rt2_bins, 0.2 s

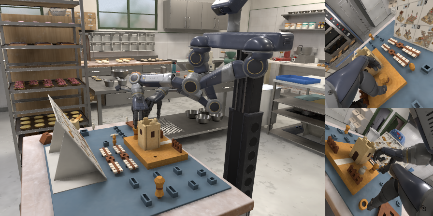R 401 -176 1022, 28 13 -95, 86 41 31, 96, tips 15 -12 123, 23 106 124, 6 106 125, -10 40 66, -21 39 60. L 522 -110 1016, 10 5 -99, -18 -98 -6, 55, tips 15 -12 124, 24 -81 125, 7 -82 125, -10 -40 66, -22 -39 59. Base. Camera 954 982 1448, -45 -85 -28, -88 47 1

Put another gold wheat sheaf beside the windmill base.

0 128 128 128 128 128 128 0 128 128 128 128 128 128 128 128 128 128 128 128 128 128 128 127 128 162 128 128 128 111 128 128 128 128 128 128 128 128 128 128 128 128 128 128 128 128 128 128
